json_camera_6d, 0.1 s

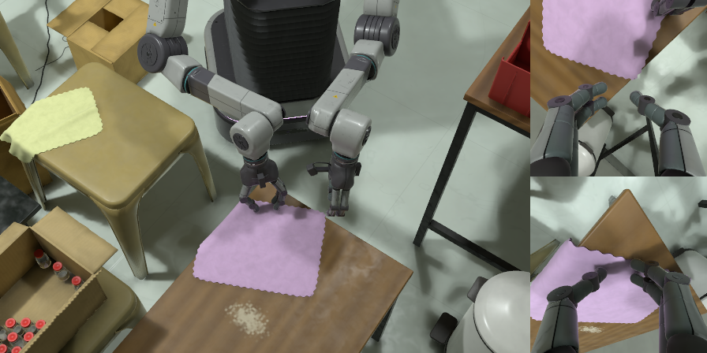R 1 71 1686, 14 72 68, 97 -24 5, 32, tips 0 -25 146, 12 24 147, -12 24 147. L 164 65 1612, -10 70 70, -7 -71 70, 31, tips 0 25 145, 12 -24 147, -12 -24 147. Camera 1925, -1 -54 -84
{"right": {"position": [0.001, 0.071, 1.686], "rotation": [-0.204, -0.647, 0.735, 0.968, -0.244, 0.054], "gripper": 0.032, "thumb": [0.000, -0.025, 0.146], "index": [0.012, 0.024, 0.147], "middle": [-0.012, 0.024, 0.147]}, "left": {"position": [0.164, 0.065, 1.612], "rotation": [-0.992, -0.021, -0.123, -0.072, -0.709, 0.701], "gripper": 0.031, "thumb": [0.000, 0.025, 0.145], "index": [0.012, -0.024, 0.147], "middle": [-0.012, -0.024, 0.147]}}

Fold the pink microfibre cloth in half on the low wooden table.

{"right": {"position": [0.001, 0.072, 1.688], "rotation": [-0.201, -0.649, 0.734, 0.968, -0.245, 0.049], "gripper": 0.033, "thumb": [0.000, -0.026, 0.146], "index": [0.012, 0.024, 0.146], "middle": [-0.012, 0.024, 0.146]}, "left": {"position": [0.136, 0.107, 1.604], "rotation": [-0.994, -0.102, -0.048, 0.028, -0.630, 0.776], "gripper": 0.032, "thumb": [0.000, 0.025, 0.145], "index": [0.012, -0.024, 0.147], "middle": [-0.012, -0.024, 0.147]}}
